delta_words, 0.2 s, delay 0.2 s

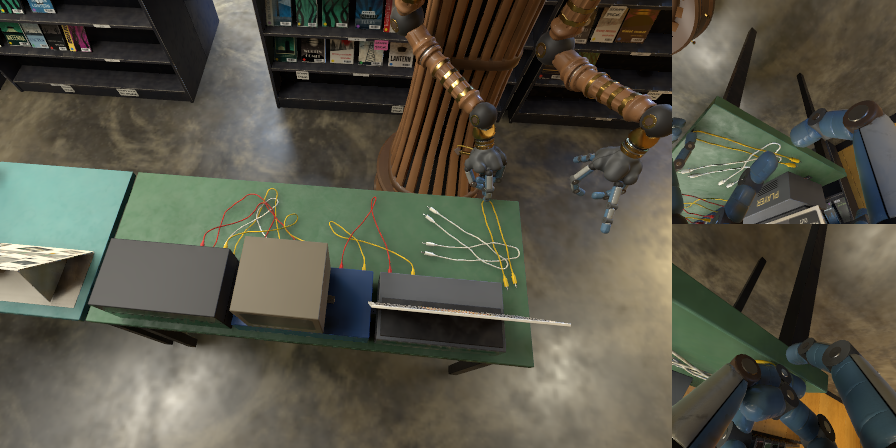R 494 1253 680, 21 81 -54, 97 -22 4, 0, tips 0 16 154, 17 0 179, 0 -25 111, -20 -5 180. L 737 1105 588, -20 95 -24, 97 17 -14, 26, tips 0 22 163, 146 0 157, 0 -23 163, -144 0 159. Base. Camera 2061, -2 91 41, 100 3 0

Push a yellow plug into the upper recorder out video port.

R left 11 up 7 near 7 tipaway 9 tipright 1t500503497i500500500m500499502r510498496 L right 0 open 1t500500500i501500500m500500500r497500498 B500500500
